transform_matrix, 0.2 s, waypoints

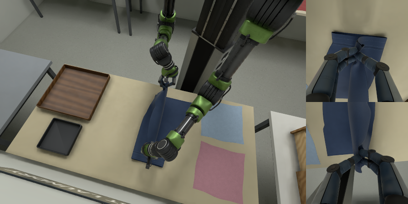R 279 17 225, 15 9 -99, 54 -84 0, 0, tips 0 1 141, 12 13 144, -12 13 145. L 604 226 97, 1 0 -100, 54 -84 1, 0, tips 0 5 143, 12 -8 145, -12 -9 146. Base. Camera 718 331 1016, -34 -32 -88, -73 68 3
right matrix: 0.829 0.540 0.145 0.279 0.533 -0.841 0.089 0.017 0.170 0.004 -0.985 0.225; gripper: 0.000; thumb: 0.000 0.001 0.141; index: 0.012 0.013 0.144; middle: -0.012 0.013 0.145
left matrix: 0.840 0.542 0.009 0.604 0.542 -0.840 -0.005 0.226 0.005 0.009 -1.000 0.097; gripper: 0.000; thumb: 0.000 0.005 0.143; index: 0.012 -0.008 0.145; middle: -0.012 -0.009 0.146
base: 0.000 0.000 0.000

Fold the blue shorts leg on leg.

right matrix: 0.829 0.540 0.145 0.279 0.532 -0.842 0.093 0.015 0.172 0.000 -0.985 0.225; thumb: 0.000 0.019 0.129; index: 0.012 0.000 0.139; middle: -0.012 -0.004 0.137
left matrix: 0.840 0.542 0.008 0.604 0.542 -0.840 0.000 0.225 0.007 0.005 -1.000 0.097; thumb: 0.000 -0.018 0.129; index: 0.012 0.012 0.135; middle: -0.012 0.011 0.136
base: -0.008 0.013 0.000
